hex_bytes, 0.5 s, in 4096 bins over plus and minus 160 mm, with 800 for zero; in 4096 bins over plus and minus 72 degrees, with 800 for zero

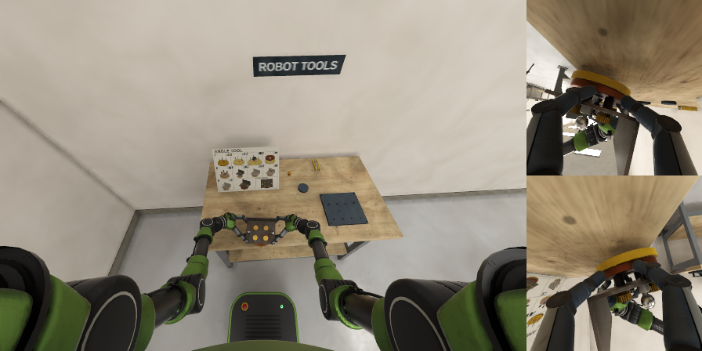R 56 961 379, -81 59 -2, 1 -2 -100, 63, tips 0 -21 146, 12 34 149, -12 85 142. L -86 958 384, 81 59 -4, 3 3 100, 60, tips 0 18 145, 12 -34 146, -12 -85 142. Base. Head 0 52. Camera 1023, 0 79 62, 100 0 0

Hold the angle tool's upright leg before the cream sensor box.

8368038297B98058608738008008008008807C380080080084780182C83E80579E86B800800800800800800800800800800800800800800
